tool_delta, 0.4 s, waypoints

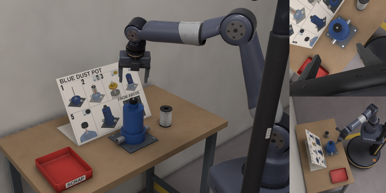R -33 537 1226, -6 95 31, 100 4 7, 85. Camera 866, 1 45 89, 100 -2 0

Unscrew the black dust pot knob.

R560504577490464532500
